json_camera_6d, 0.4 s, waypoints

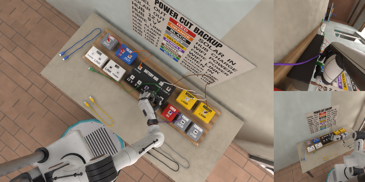R 111 11 1198, 50 -71 50, -83 -56 3, 9, tips 24 45 155, 25 89 156, 9 61 104, -14 57 92, -30 56 83. Base. Camera 1277, 0 -15 -99
{"arm": {"position": [0.111, 0.011, 1.198], "rotation": [-0.262, 0.425, 0.866, -0.826, -0.563, 0.027], "gripper": 0.009, "thumb": [0.024, 0.045, 0.155], "index": [0.025, 0.089, 0.156], "middle": [0.009, 0.061, 0.104], "ring": [-0.014, 0.057, 0.092], "little": [-0.030, 0.056, 0.083]}, "base": [0.000, 0.000, 0.000]}

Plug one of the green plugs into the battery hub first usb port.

{"arm": {"position": [0.115, 0.003, 1.194], "rotation": [-0.261, 0.425, 0.867, -0.826, -0.563, 0.028], "gripper": 0.009, "thumb": [0.025, 0.045, 0.154], "index": [0.024, 0.090, 0.156], "middle": [0.008, 0.062, 0.105], "ring": [-0.014, 0.057, 0.093], "little": [-0.030, 0.056, 0.084]}, "base": [0.000, 0.000, 0.000]}
